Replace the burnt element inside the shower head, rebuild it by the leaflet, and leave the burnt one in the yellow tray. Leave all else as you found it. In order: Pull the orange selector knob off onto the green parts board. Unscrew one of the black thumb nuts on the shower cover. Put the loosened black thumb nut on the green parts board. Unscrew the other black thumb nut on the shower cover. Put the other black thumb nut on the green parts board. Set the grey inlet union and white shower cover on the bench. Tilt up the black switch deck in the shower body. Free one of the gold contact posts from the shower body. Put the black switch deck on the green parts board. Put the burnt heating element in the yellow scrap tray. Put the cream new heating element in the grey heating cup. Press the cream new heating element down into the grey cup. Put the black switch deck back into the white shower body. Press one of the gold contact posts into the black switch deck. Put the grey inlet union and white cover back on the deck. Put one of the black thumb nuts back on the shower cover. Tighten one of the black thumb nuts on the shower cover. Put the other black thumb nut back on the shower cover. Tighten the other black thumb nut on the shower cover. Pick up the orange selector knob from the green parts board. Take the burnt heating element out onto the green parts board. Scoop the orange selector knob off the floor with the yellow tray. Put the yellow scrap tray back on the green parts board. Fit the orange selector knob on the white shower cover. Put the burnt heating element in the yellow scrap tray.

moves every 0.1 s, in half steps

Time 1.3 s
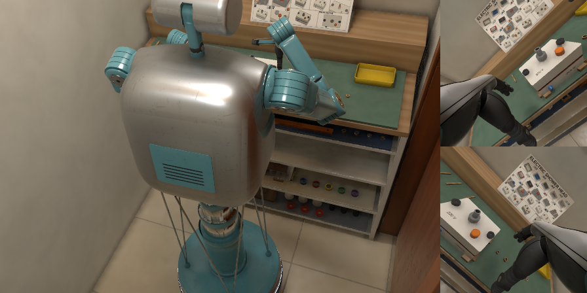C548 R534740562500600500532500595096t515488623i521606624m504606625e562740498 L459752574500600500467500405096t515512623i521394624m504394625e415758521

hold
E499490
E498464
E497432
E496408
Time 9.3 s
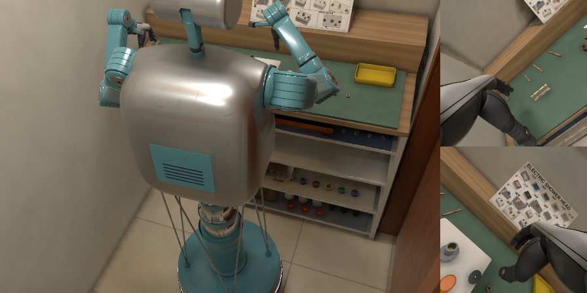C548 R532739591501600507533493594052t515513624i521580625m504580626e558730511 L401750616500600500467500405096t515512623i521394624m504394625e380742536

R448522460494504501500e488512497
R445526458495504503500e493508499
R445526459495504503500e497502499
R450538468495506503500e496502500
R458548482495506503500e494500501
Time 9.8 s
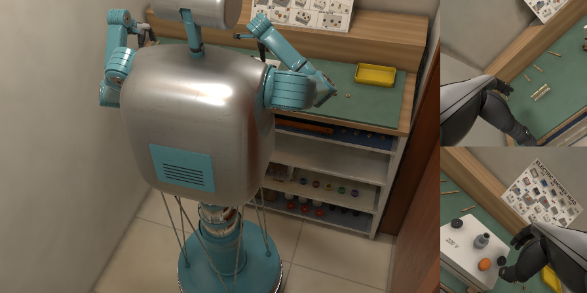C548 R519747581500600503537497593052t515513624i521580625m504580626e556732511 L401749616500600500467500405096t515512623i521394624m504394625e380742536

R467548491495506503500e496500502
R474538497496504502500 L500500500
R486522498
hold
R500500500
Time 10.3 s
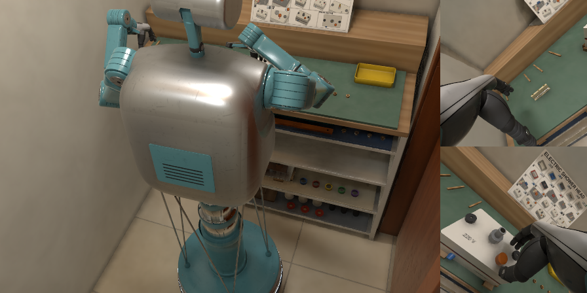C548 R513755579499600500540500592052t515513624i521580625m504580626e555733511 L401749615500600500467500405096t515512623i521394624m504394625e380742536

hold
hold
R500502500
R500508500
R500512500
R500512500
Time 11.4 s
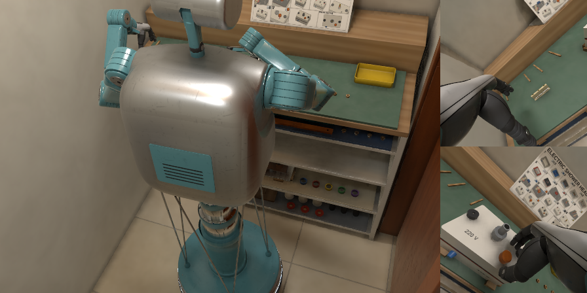C548 R513759579499600500540500592052t515513624i521580625m504580626e554735509 L401749616500600500467500405096t515512623i521394624m504394625e380742536

R500512500
R500512500
R500512500
R500514500
R500514500
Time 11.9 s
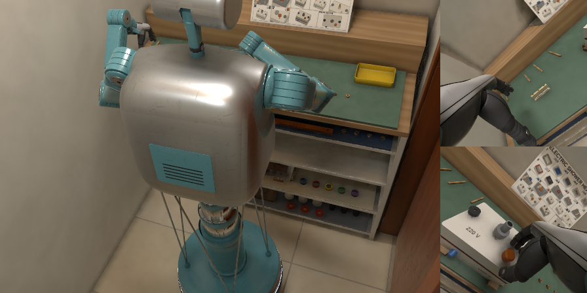C548 R513763579499600500540500592052t515513624i521580625m504580626e554736508 L401749616500600500467500405096t515512623i521394624m504394625e380742536

R499514503
R499512503499502498500
R499510503
R500506500500500500500
hold
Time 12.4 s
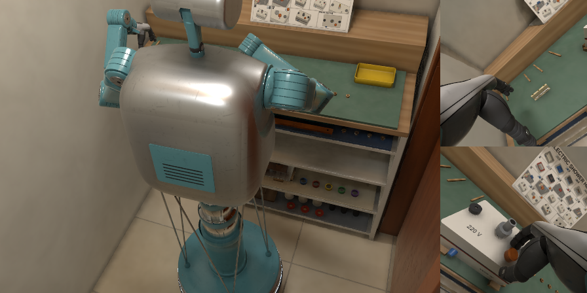C548 R513765580500600500541500591052t515513624i521580625m504580625e554737508 L401749615500600500467500405096t515512623i521394624m504394625e380742536

hold
hold
Rt500506501i500495500m500495500
hold
Ri500495500m500495500
Rt500505500i500495500m500495500
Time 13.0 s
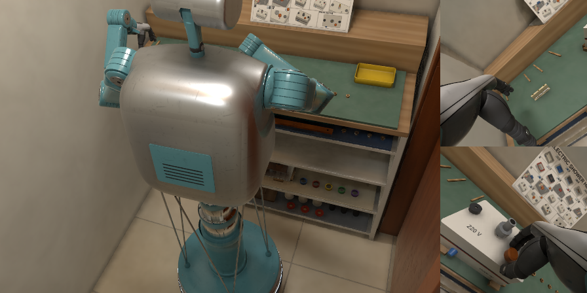C548 R513765580500600500540500591041t515519625i521575625m504576625e554737507 L401750615500600500467500405096t515512623i521394624m504394625e380742536

Rt500505500i500495500m500495500
Ri500495500m500495500
Rt500505500i500495500m500495500
Rt500505500i500495500m500495500
Rt500505500i500495500m500495500
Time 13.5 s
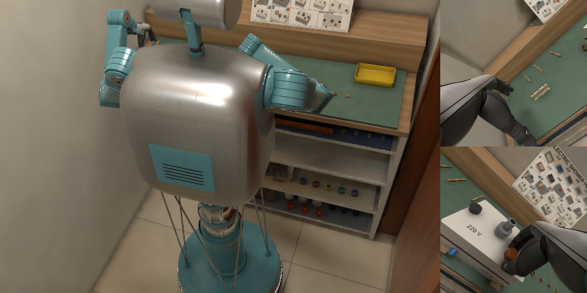C548 R513765580500600500541500591029t515524625i521568625m504569625e554737507 L401749615500600500467500405096t515512623i521394624m504394625e380742536

Rt500501500i501500500m500495500
Rt500505499i500498500m500499500
Rt501510497i500495498m500498499
Rt501511497i499494498
Ri499494499m500497499
Rt500506499i499494499m500497499
Rt500507499i500493499
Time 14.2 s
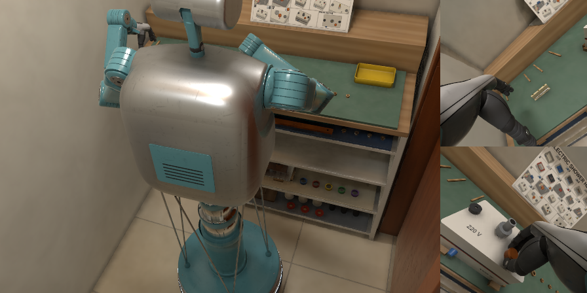C548 R513765580500600500540500591020t515531624i521566625m504567625e554737507 L401750616500600500467500405096t515512623i521394624m504394625e380742536

Rm500496499
Rt501509498i500491498m500495499
Rt501510497i499490498
Rt501512496i499489497m500494498
Rt501513496i499489497
Rt501514496i499488497m500493498
R501498497t501515495i499488496
R501496497
R502494499t501517495i500486496
R502490499
R502486499
R502484499
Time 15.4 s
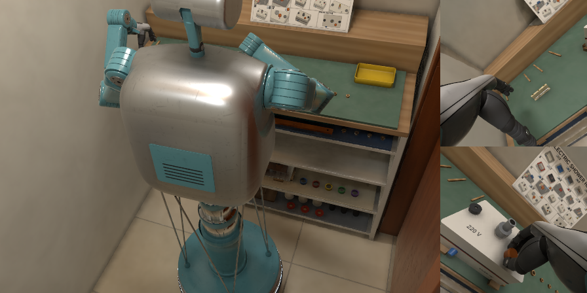C548 R513764580500600499540501591018t515532624i522565626m504566626e554736508 L401750616500600500467500405096t515512623i521394624m504394625e380742536

R502484499t501514495i499489496
R501490502t500511496i499491497m501495498
R501490502e503492507
R498490501t501512496
R500490500i499492498
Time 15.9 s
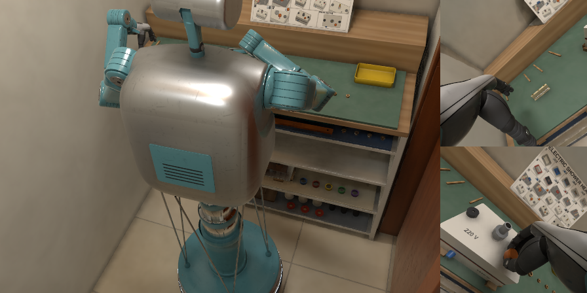C548 R513761580500600500541500591019t515531624i522564625m504566625e555735509 L401750615500600500467500405096t515512623i521394624m504394625e380742536

R498490501
R500492500
R500494500
R500494500
R500494500
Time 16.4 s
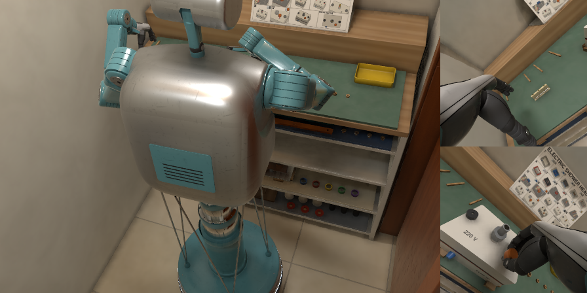C548 R513759580500600500541500591019t515531624i522564625m504566625e554734510 L401749616500600500467500405096t515512623i521394624m504394625e380742536

R500496500
R500498500
hold
hold
R517494494
R536488487500498500500
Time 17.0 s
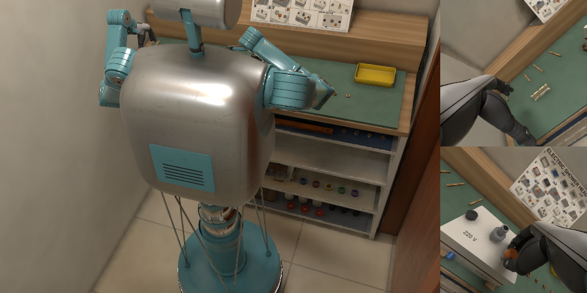C548 R514758579500600500540500591019t515531624i522564625m504566625e555734509 L401750616500600500467500405096t515512623i521394624m504394625e380742536

R556486478500496500500
R567488473500496500500t503512497
R576496473500496500500
R581504475t503514496i499490497e565490450
R581508475500496500500t501512497i499491498
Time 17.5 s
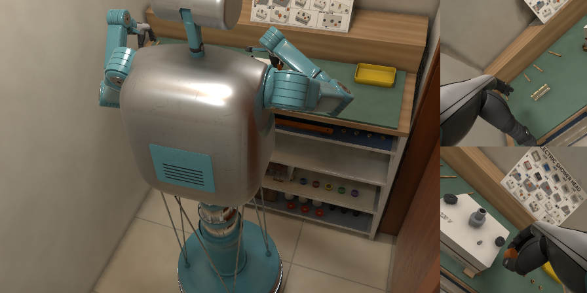C548 R532756573500600500537500593019t516531624i522564625m504566625e569733499 L401750615500600500467500405096t515512623i521394624m504394625e380742536

R577512475500496500500
R570526474t501513496i499491497
R566538476497498499500t501515495i499489496
R563550479497496499500t501512496i499491497m500496499
R560560483500496500500
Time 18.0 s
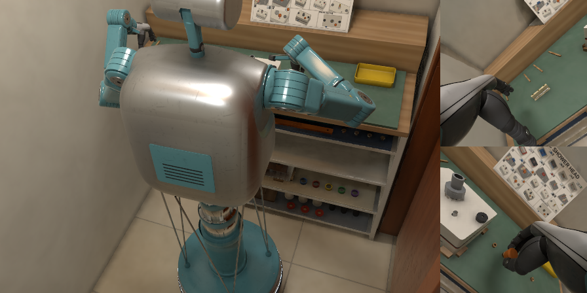C548 R550764567500600499534501594018t516531624i521564625m504566625e581732484 L401750615500600500467500405096t515512623i521394624m504394625e380742536

R559564485502496499500
R553568486
R537574489500498500500
R519578493
R510566498
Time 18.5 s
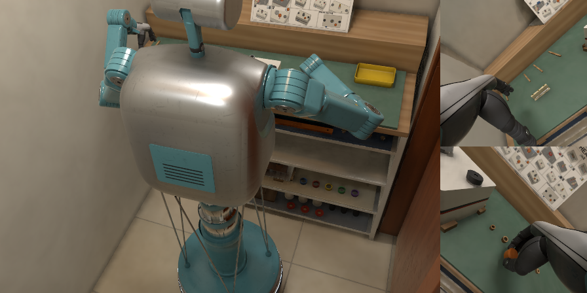C548 R561782564500600499532501595019t516531624i521564625m504566625e583734474 L401749615500600500467500405096t515512623i521394624m504394625e380742536

R505550497e495508494
R504528498
hold
hold
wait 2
R500502500
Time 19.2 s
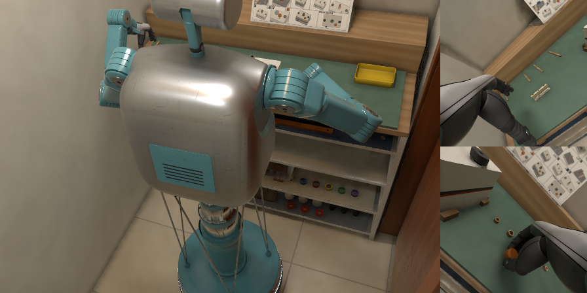C548 R562789564500600500532500595019t516531624i521564625m504566625e582735473 L401749616500600500467500405096t515512623i521394624m504394625e380742536

R500504500
R500506500
R499506498
R499506498
R499506498
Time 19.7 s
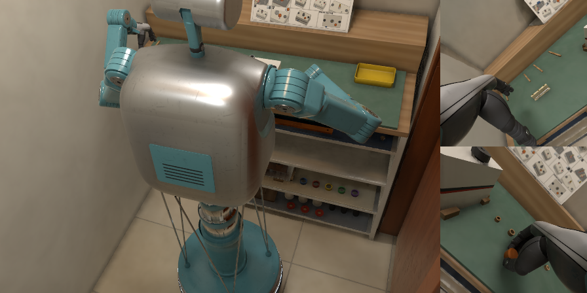C548 R562791564500600500532500595019t516531624i521564625m504566625e582735473 L401749615500600500467500405096t515512623i521394624m504394625e380742536

R500506500
R498506501
R500500500t500514496
Rt500516495i500490497m500496498
hold
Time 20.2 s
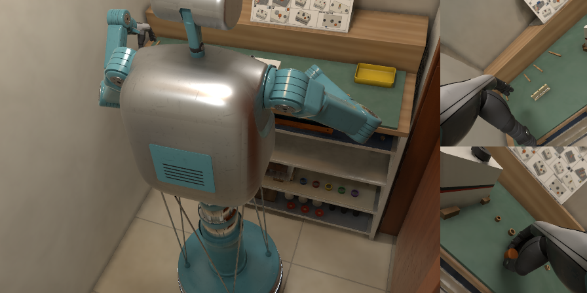C548 R562791564500600500532500595018t515531624i521564625m504566625e582735473 L401750616500600500467500405096t515512623i521394624m504394625e380742536

hold
Rt502515496
hold
Rt502513496i499491497
R497500499t501506498i500496499m500498499
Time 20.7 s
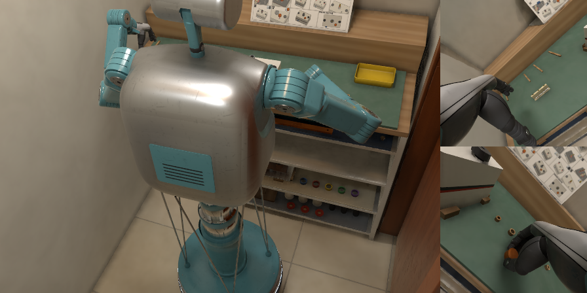C548 R562791564500600500532500595018t514531624i521564625m504566625e582735473 L401749615500600500467500405096t515512623i521394624m504394625e380742536

Rt500500499i500501500m500501500
Rt500499500
Rt500499500i500502500m500502500
Rt500498500i500502500m500502500
Rt500497500i500504500m500504500
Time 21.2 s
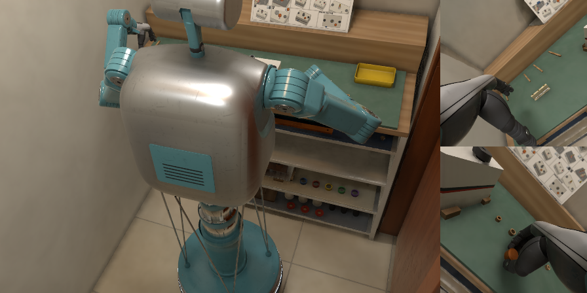C548 R562791563500600500532500595024t514529624i522566625m504569625e582736473 L401749615500600500467500405096t515512623i521394624m504394625e380742536

Rt500489500i500511500m500509500
Rt501490501i499513500m500507500
Ri499510500
Rt501496500
Ri500499500
Rt500499500
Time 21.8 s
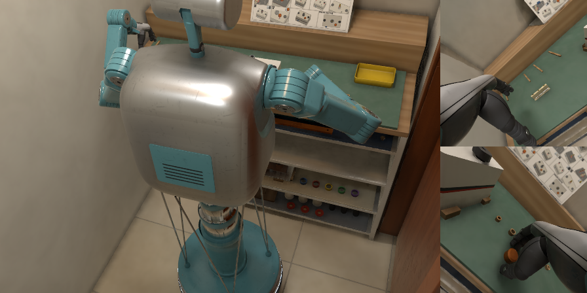C548 R562791563500600500532500595044t515518624i521578625m504576625e582736473 L401749615500600500467500405096t515512623i521394624m504394625e380742536

Ri500497500
hold
Ri500499500
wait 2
R501480502
R501458502
R496436502500498500500
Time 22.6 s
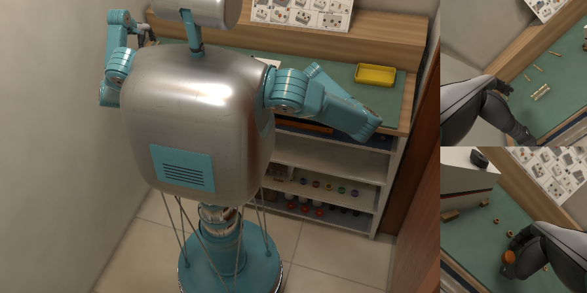C548 R562787564500600500532500595044t515517624i521576625m504576625e583734473 L401750616500600500467500405096t515512623i521394624m504394625e380742536

R488424503500496500500
R476420511500492500500
R466424518500488500500
R460426523500484500500
R458428524500484500500
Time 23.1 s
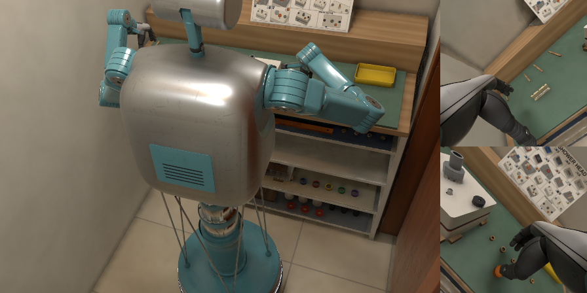C548 R555767567500600500524500597044t515517624i521576625m504576625e584730479 L401750616500600500467500405096t515512623i521394624m504394625e380742536

R450442530500486500500
R439458535499488503500e477492559
R433470540498488501500
R429476542500490500500
R429482542500490500500
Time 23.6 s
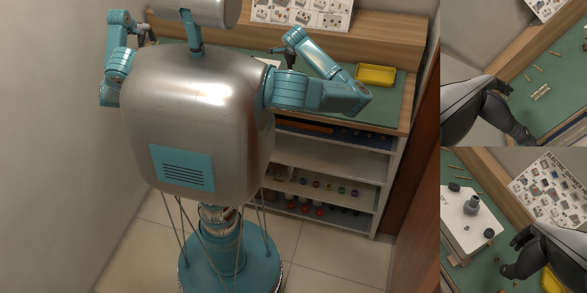C548 R540756576500600500513500599044t515517624i521576625m504576625e578728494 L401750616500600500467500405096t515512623i521394624m504394625e380742536

R433484540500490500500
R444486535502492499500
R456490525503494501500
R476496514501496502500
hold
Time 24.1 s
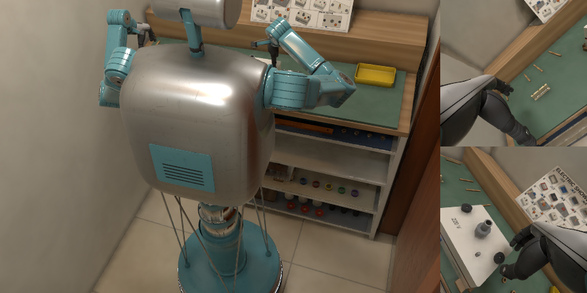C548 R527753584499600500507500600044t515517624i521576625m504576625e569728505 L401750616500600500467500405096t515512623i521394624m504394625e380742536

hold
hold
Rt500499500i500501500m500499500
Rt500493501i499509501m501491497
Rt500482501i497519501m501475480
Rt500475499i495525499m502469459
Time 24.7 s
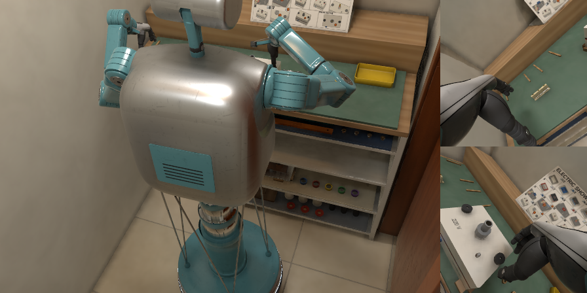C548 R527753584499600500507500600052t515507626i519590627m504559614e569728505 L401750616500600500467500405096t515512623i521394624m504394625e380742536

Rt500477498i495520497m502477459
Ri497511497m501491469
Rm501498489
Rm500500494
hold
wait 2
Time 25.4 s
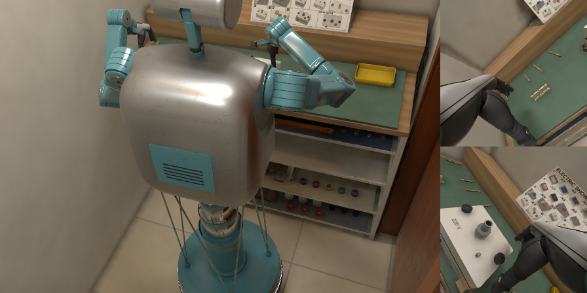C548 R527753584499600500507500600069t515488623i515602625m506543575e569728505 L401750616500600500467500405096t515512623i521394624m504394625e380742536

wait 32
R498506501t501508501i500496500
R496512502t501514501i500490500
R495518503t500515501i500490500
R495522503t500512500
R495526503499500498500t500512500i500493499
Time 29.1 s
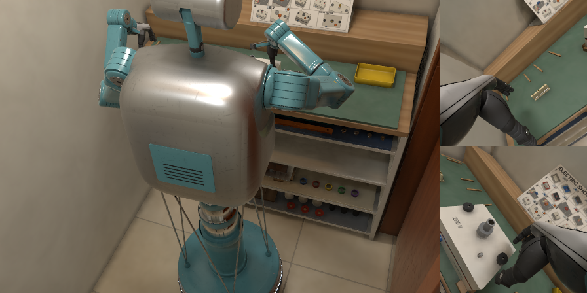C548 R526757584499600500507500600048t515503624i516591626m506543575e568729504 L401750616500600500467500405096t515512623i521394624m504394625e380742536

R496526502t500513500i500489500
R496526502t500512500i500488500
R501524502t500501500i500498500
R503520501t500507499i500493499m500500498
R500516500t500501500i500496500m500500499
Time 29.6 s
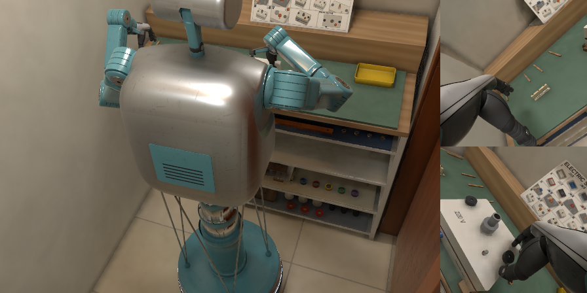C548 R526763585500600499507501600031t515515624i515580625m506543574e567731503 L401749616500600500467500405096t515512623i521394624m504394625e380742536

Rt500503500
Rt500503500i500495500
Rt501512498i501488498m500500497
Rt500502500i500497500m500500501
Rt499497500i499503500
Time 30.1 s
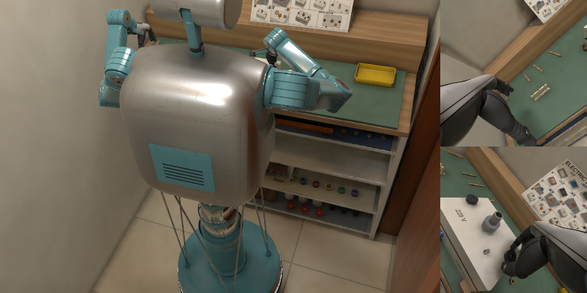C548 R525764585500600500507500600016t516525623i516569624m506543572e567732503 L401749616500600500467500405096t515512623i521394624m504394625e380742536

R503502501i499507501
R504504500
R504504498t500499500
hold
hold
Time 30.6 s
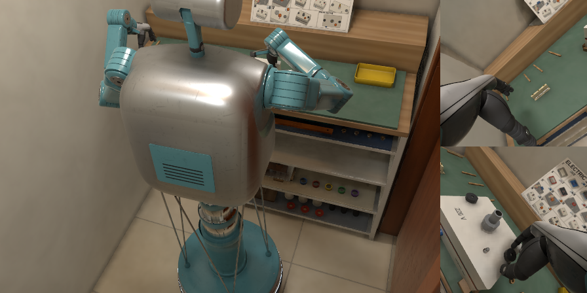C548 R526765584500600500507500600026t515519624i515575625m506543575e567732502 L401749615500600500467500405096t515512623i521394624m504394625e380742536

hold
Rt500505500i500495500
hold
Ri500495500
Rt500503500i500495500
Rt500503500i500495500
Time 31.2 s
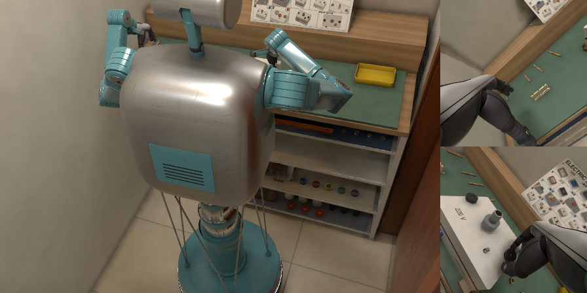C548 R526765584500600500507500600017t515524624i515570626m506543575e567732502 L401750616500600500467500405096t515512623i521394624m504394625e380742536

Ri500495500
Rt500503501i500499500
Rt500503500
Rt500504500
Rt500505500
hold
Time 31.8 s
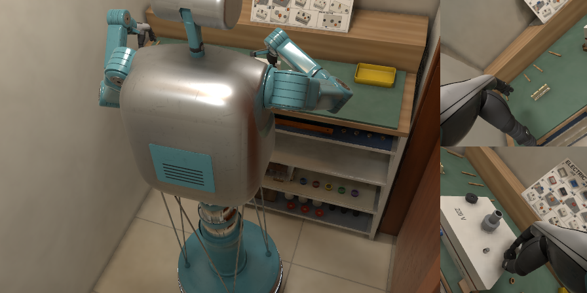C548 R526765584500600500507500600012t515529625i515569626m506543575e567732503 L401749616500600500467500405096t515512623i521394624m504394625e380742536

Rt500499500i500498500
Rt500503499i500494499m500500499
Rt501507498i501490498m500500497
Rt501510497i501488497
Rm500500497
Rt501510497i502488497m500500497
Rm500500497
Rm500500497
Ri501488497m500500497
hold
Rm500500497
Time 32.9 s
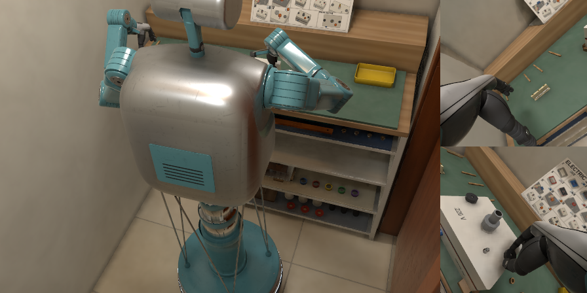C548 R526765584500600500507500600010t515530624i515567626m506543567e567732502 L401750616500600500467500405096t515512623i521394624m504394625e380742536

hold
Rm500500497
hold
hold
Rm500501499
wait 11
R502500499500494500500
R502500499500482500500
